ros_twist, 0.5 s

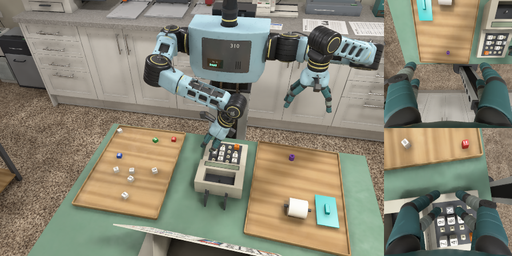R 398 -10 92, -4 -42 -91, -99 10 0, 27, tips 19 -22 131, 19 21 131, -19 22 131, -19 -22 131. L 357 314 300, 0 0 -100, 0 -100 0, 112, tips 19 66 131, 19 -66 131, -19 -66 131, -19 66 131. Base. Camera 1225 159 909, -73 -20 -66, -24 97 -4

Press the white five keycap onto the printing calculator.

right_twist: {linear: {x: 0.038, y: -0.112, z: 0.009}, angular: {x: -0.01, y: 0.02, z: -0.71}}
right_gripper: {position: 0.027}
right_thumb: {thumb_x: 0.000, thumb_y: 0.000, thumb_z: 0.000}
right_index: {index_x: 0.000, index_y: 0.000, index_z: 0.000}
right_middle: {middle_x: 0.000, middle_y: 0.000, middle_z: 0.000}
right_ring: {ring_x: 0.000, ring_y: 0.000, ring_z: 0.000}
left_twist: {linear: {x: 0.000, y: 0.000, z: 0.000}, angular: {x: 0.00, y: 0.00, z: 0.00}}
left_gripper: {position: 0.112}
left_thumb: {thumb_x: 0.000, thumb_y: 0.000, thumb_z: 0.000}
left_index: {index_x: 0.000, index_y: 0.000, index_z: 0.000}
left_middle: {middle_x: 0.000, middle_y: 0.000, middle_z: 0.000}
left_ring: {ring_x: 0.000, ring_y: 0.000, ring_z: 0.000}
cmd_vel: {linear: {x: 0.000, y: 0.000}, angular: {z: 0.000}}
